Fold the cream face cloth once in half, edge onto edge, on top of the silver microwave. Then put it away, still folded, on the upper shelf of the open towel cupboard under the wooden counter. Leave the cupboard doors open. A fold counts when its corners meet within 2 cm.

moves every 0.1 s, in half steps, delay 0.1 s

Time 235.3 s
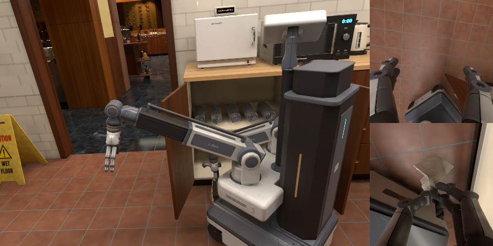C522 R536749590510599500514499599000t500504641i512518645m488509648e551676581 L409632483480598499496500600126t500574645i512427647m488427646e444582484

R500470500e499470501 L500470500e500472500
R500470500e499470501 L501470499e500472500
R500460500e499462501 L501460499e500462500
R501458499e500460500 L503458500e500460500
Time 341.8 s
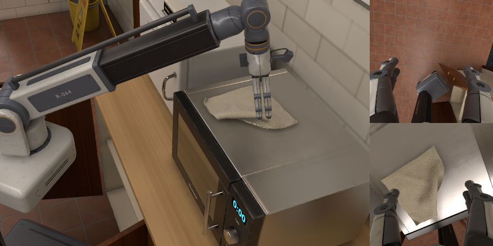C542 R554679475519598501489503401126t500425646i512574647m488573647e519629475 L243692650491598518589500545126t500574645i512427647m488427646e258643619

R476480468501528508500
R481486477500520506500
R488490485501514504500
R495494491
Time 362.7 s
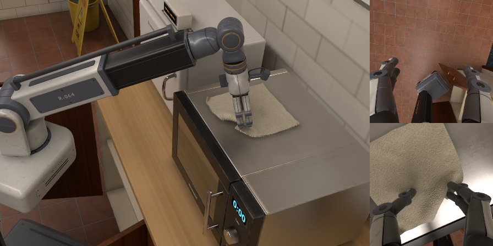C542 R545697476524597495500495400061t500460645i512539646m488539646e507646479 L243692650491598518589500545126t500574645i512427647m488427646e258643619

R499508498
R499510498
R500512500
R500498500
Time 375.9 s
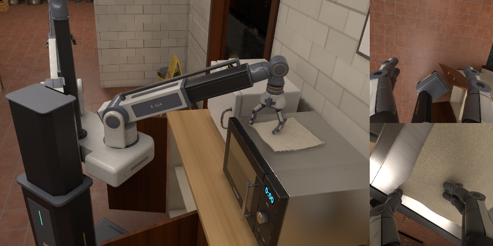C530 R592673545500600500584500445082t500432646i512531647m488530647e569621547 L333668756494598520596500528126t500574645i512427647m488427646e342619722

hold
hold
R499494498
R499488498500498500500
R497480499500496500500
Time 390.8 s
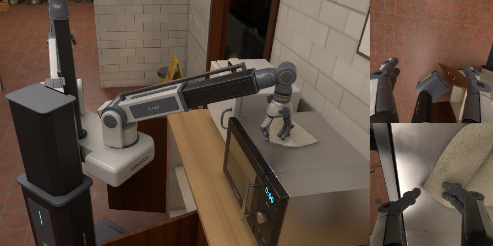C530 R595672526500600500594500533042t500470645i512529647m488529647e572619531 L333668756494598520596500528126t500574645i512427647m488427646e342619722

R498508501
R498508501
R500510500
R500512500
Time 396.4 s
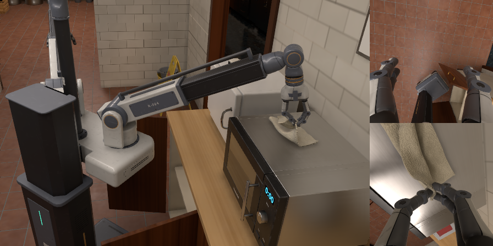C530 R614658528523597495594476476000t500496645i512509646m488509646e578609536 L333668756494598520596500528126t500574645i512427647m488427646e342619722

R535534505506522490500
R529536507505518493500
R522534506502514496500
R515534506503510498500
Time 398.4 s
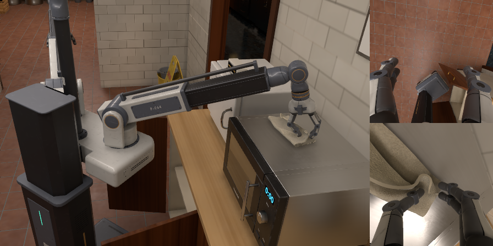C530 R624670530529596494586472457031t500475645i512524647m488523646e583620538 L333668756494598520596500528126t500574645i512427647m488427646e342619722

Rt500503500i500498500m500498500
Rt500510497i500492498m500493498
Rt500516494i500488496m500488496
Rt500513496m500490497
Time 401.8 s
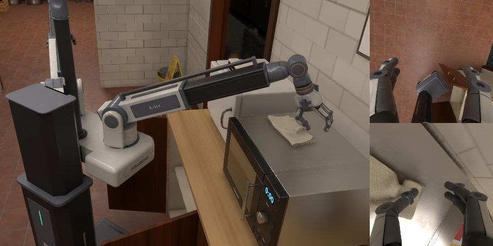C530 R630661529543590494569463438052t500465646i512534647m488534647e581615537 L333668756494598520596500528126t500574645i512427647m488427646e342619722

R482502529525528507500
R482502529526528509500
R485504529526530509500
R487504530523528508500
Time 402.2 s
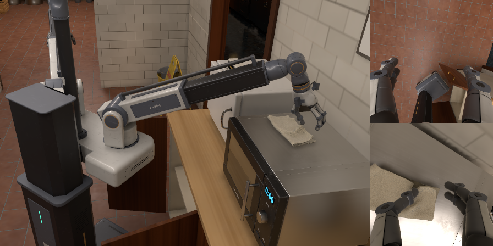C530 R627662536538593502555479419052t500465646i512534647m488534647e581614538 L333668756494598520596500528126t500574645i512427647m488427646e342619722

R491508528520524507500
R492512523517520506500
R494518515513516507500
R498522508507510508500
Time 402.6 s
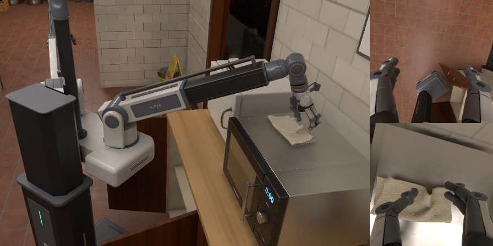C530 R625665541534594508543492410052t500465646i512534647m488534647e581616540 L333668756494598520596500528126t500574645i512427647m488427646e342619722

R500524504501504506500
R501524502500500504500
R500518500499500503500
R499512498499500503500
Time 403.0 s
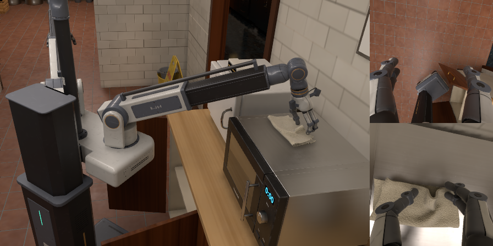C530 R625670542531595508541495409052t500465646i512534647m488534647e583620540 L333668756494598520596500528126t500574645i512427647m488427646e342619722

hold
hold
hold
R500500500
R500504500
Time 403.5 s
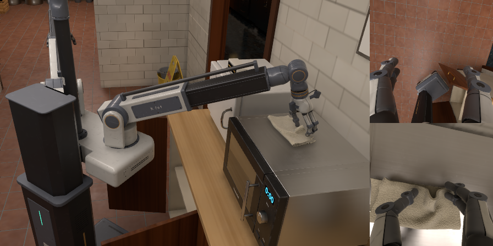C530 R625671542530595508541495409052t500465646i512534647m488534647e583621540 L333668756494598520596500528126t500574645i512427647m488427646e342619722

R497508499
R497510499
R499512498
R500512500
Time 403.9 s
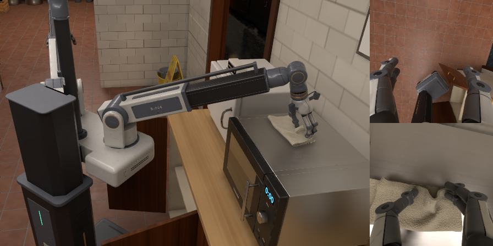C530 R625673542530595508541495409052t500465645i512534647m488534646e583622540 L333668756494598520596500528126t500574645i512427647m488427646e342619722

R500498500
Rt500499500m500499500
hold
hold
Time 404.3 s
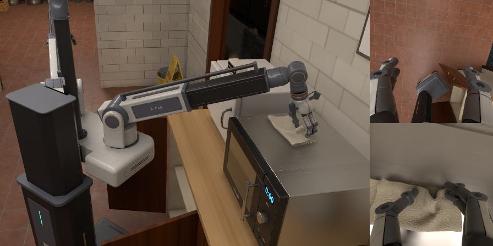C530 R625672542530595508541495409052t500465645i512534647m488534646e583622540 L333668756494598520596500528126t500574645i512427647m488427646e342619722

hold
hold
R500502500m500499501
R500504500
Rt500499501
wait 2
Rt500479500
R500504500t500478500
hold
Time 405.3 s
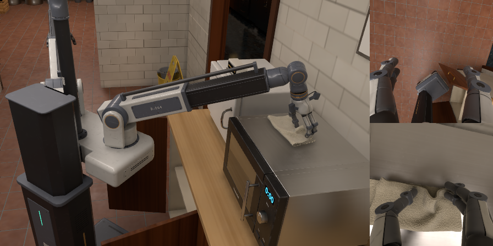C530 R625672542530595508541495409060t500455646i512534647m488531647e583622540 L333668756494598520596500528126t500574645i512427647m488427646e342619722

hold
hold
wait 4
R500504500503500501500
R500504500504500502500
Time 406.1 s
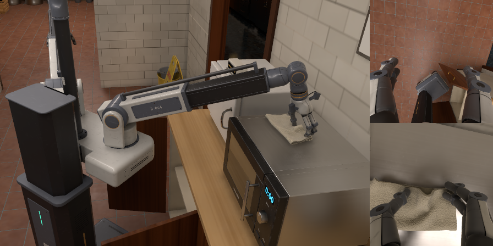C530 R625672542530595509541495409066t500448646i512534647m488530647e583622540 L333668756494598520596500528126t500574645i512427647m488427646e342619722

hold
hold
hold
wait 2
R501504497503500501500
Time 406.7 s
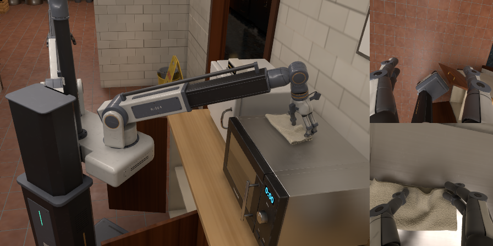C530 R625672542529595510541497409069t500446646i512534647m488530647e584622540 L333668756494598520596500528126t500574645i512427647m488427646e342619722

R501504497505500502500
hold
hold
Rt500493500
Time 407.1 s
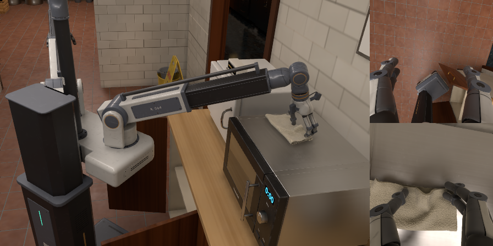C530 R625672542529595512541499409071t500444646i512534647m488531646e584622538 L333668756494598520596500528126t500574645i512427647m488427646e342619722

Rt500491500
hold
hold
hold
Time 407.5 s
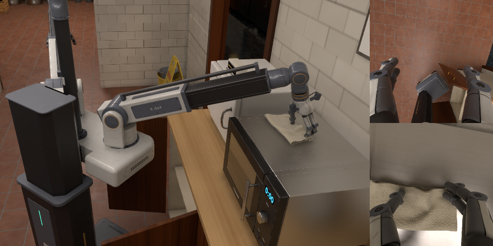C530 R625672542529595512541499409079t500436646i512534647m488531646e584622538 L333668756494598520596500528126t500574645i512427647m488427646e342619722

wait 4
Rt500495500
hold
Rt500495500
Rt500494499
Rt500493499
hold
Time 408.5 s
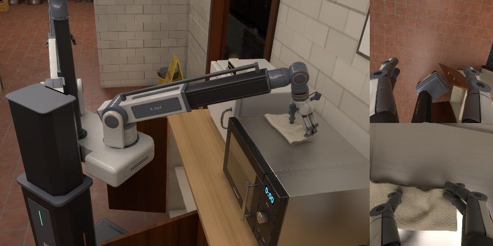C530 R625672542529595512541499409085t500430646i512534647m488531646e584622538 L333668756494598520596500528126t500574645i512427647m488427646e342619722

hold
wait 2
R499504498500500500500
hold
R500504500500500500500
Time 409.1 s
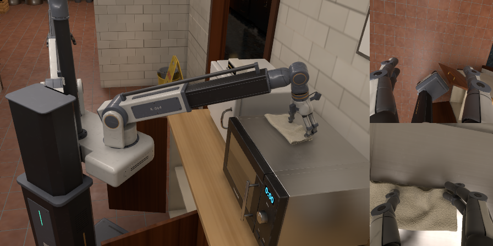C530 R625672542529595511542498409090t500426645i512534647m488531646e584622539 L333668756494598520596500528126t500574645i512427647m488427646e342619722

hold
R499504498500500500500
hold
Rm500510500
Rm500513500
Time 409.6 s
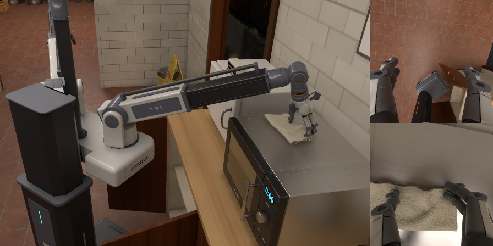C530 R625672542529595511542498409090t500426645i512534647m488531646e584622539 L333668756494598520596500528126t500574645i512427647m488427646e342619722

R501504497
hold
R501504497
hold
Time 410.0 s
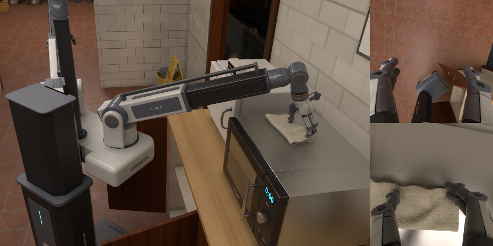C530 R625673542529595511542498409093t500426646i512534647m488538646e584622539 L333668756494598520596500528126t500574645i512427647m488427646e342619722

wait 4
R501504493
R499504487
R498504480
R496504477
R497504474
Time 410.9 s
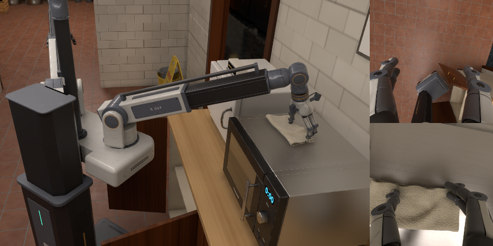C530 R625673540529595511542498409093t500426646i512534647m488538646e583622536 L333668756494598520596500528126t500574645i512427647m488427646e342619722

R497504474
R497504479
R497502483
R499494489
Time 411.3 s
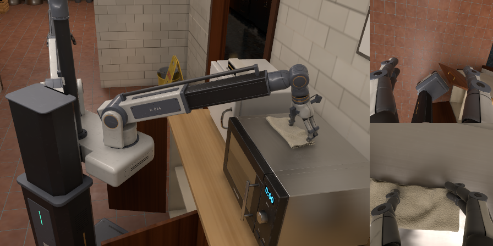C530 R624673536529595511542498409093t500426646i512534647m488539646e583622533 L333668756494598520596500528126t500574645i512427647m488427646e342619722

R496482493
R494468497
R490460499
R493470499
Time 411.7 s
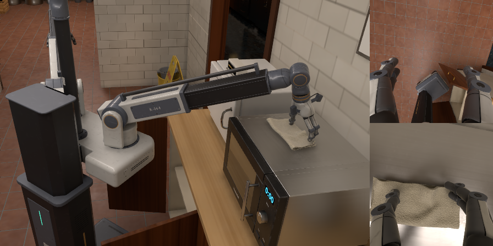C530 R623668534529595511542498409096t500426645i512534647m488543646e582617533 L333668756494598520596500528126t500574645i512427647m488427646e342619722

hold
hold
hold
R493494508t500503500i500501500m500498500
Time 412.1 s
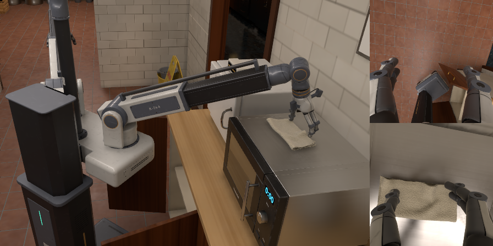C530 R623666534529595511542498409096t500426645i512534647m488544646e582616533 L333668756494598520596500528126t500574645i512427647m488427646e342619722

R488488519498502501500t500518500m500495500
R478482533496504505500t500520500
R469478547494508510500t500519499m500495500
R461476566491512517500t500516499m500495500
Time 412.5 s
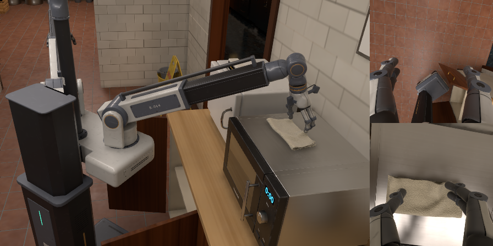C530 R619663541526596508539497408075t500445646i512534647m488539647e580613540 L333668756494598520596500528126t500574645i512427647m488427646e342619722

R459476574489514520500t500514500
R460478571489516520500t500513500m500497500
R466484561489514518500t500506500m500499500
R475488544492510514500t500507499i500494499m500492499
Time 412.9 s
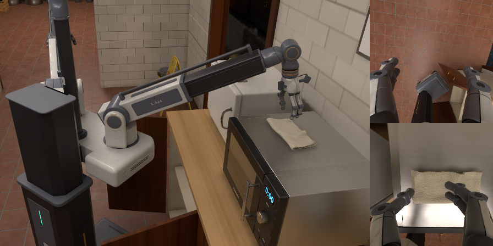C530 R611659555513599498529494405058t500460645i512534647m488536647e579608557 L333668756494598520596500528126t500574645i512427647m488427646e342619722

R484492528494506510500t500503500i500501500m500499500
R491494512497504506500t500509499i500495499m500494499
Rt500502500i500503500m500503500
R500498500
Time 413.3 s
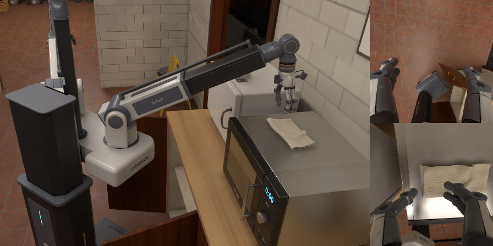C530 R608658559508600494527492404048t500466645i512532646m488531646e580607562 L333668756494598520596500528126t500574645i512427647m488427646e342619722

Rt500498501m500504501
hold
hold
R498500488502498499500
R499500473502496499500
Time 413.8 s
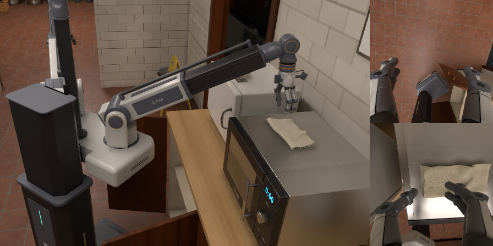C530 R608658559508600495527493404054t500464646i512534646m488535647e580607562 L333668756494598520596500528126t500574645i512427647m488427646e342619722

R498502453502494499500
R499506434503492498500
R498508416505490497500
R499508404505488497500
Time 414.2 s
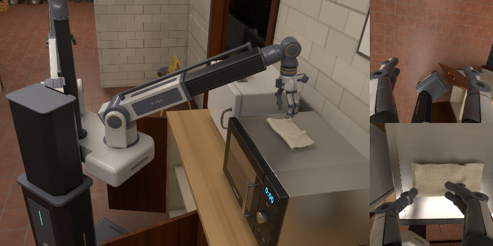C530 R608660548509600497532495405054t500464646i512535646m488535647e579609549 L333668756494598520596500528126t500574645i512427647m488427646e342619722

R499510404503488498500
R498512411503490498500
R497518430503492498500
R498522448501494497500
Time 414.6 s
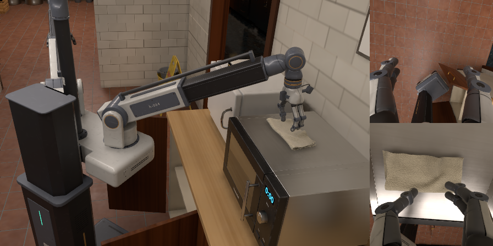C530 R608662529511599502539497408054t500464646i512535646m488535647e578611532 L333668756494598520596500528126t500574645i512427647m488427646e342619722

R499526470501496497500
R499524487
R498520497
R499512498
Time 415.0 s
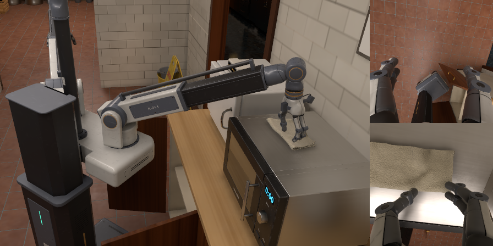C530 R608668524512599503541498409054t500464646i512535646m488535647e578616528 L333668756494598520596500528126t500574645i512427647m488427646e342619722

R500504500
hold
R498498501
hold
hold
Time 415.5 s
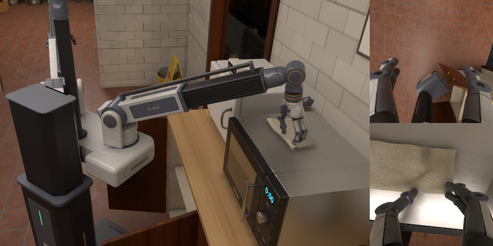C530 R608669524512599503541497409054t500464646i512535646m488535647e578617528 L333668756494598520596500528126t500574645i512427647m488427646e342619722

hold
R500500500
R502504499
R503508501
R500510500
R500510500
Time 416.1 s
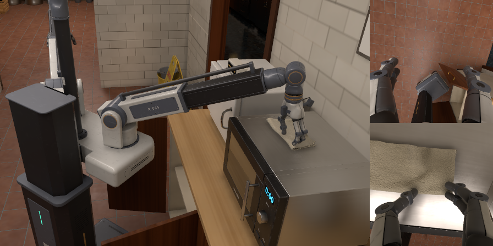C530 R608670524512599503541497409054t500464646i512535646m488535647e578618528 L333668756494598520596500528126t500574645i512427647m488427646e342619722

R499510498
R500510500
R500510500
R500510500
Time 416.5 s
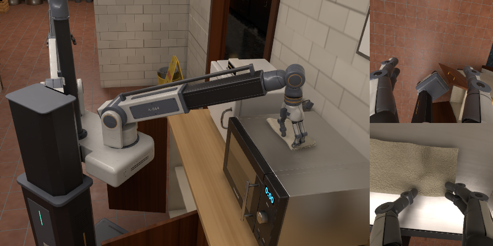C530 R608673524512599503541497409054t500464646i512535646m488535647e578620528 L333668756494598520596500528126t500574645i512427647m488427646e342619722

R500498500m500499500
hold
Rt500499500
hold
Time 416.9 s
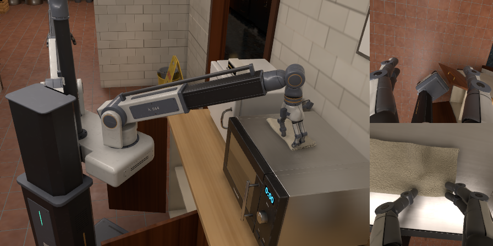C530 R608672524512599503541497409054t500464646i512535646m488535647e578620528 L333668756494598520596500528126t500574645i512427647m488427646e342619722

hold
hold
R499486498
R498476504
R492478518
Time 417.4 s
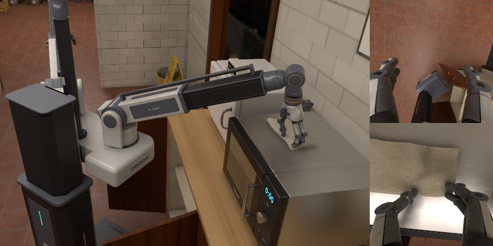C530 R608671524512599503541497409054t500464646i512535646m488535647e578618529 L333668756494598520596500528126t500574645i512427647m488427646e342619722

R487486535
R487496537
R488504532
R493512520
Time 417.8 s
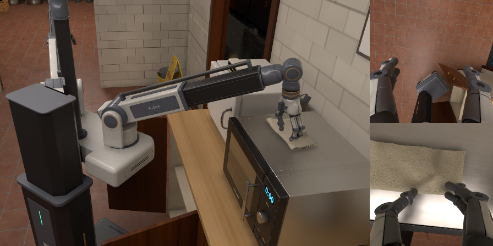C530 R606669531512599503541497409054t500464646i512535646m488535647e575617535 L333668756494598520596500528126t500574645i512427647m488427646e342619722

R496516509
R498514501
R499508498
hold
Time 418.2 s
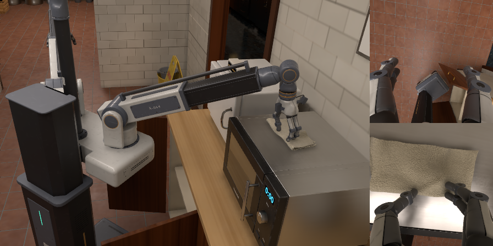C530 R606672533512599503541497409054t500464646i512535646m488535647e575620536 L333668756494598520596500528126t500574645i512427647m488427646e342619722

hold
hold
R499494498
R500484500m500501500
R500474509498502501500
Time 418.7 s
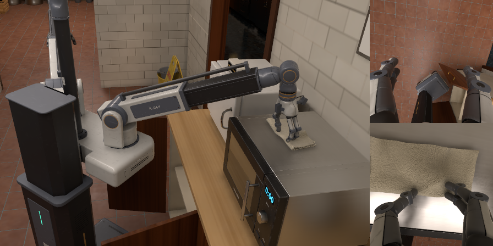C530 R606672533512599503541497409054t500464646i512535646m488535647e575619536 L333668756494598520596500528126t500574645i512427647m488427646e342619722

R501468522499504503500
R503470542498506504500
R507476561496510505500
R508484578494514506500
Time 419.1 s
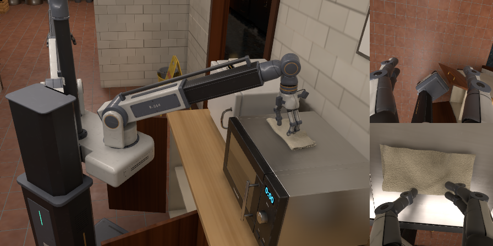C530 R606666539510599501538497407054t500464646i512535646m488535647e578614544 L333668756494598520596500528126t500574645i512427647m488427646e342619722

R509492585494516506500
R508502576495514507500
R506510559497510506500
R505516536498506505500
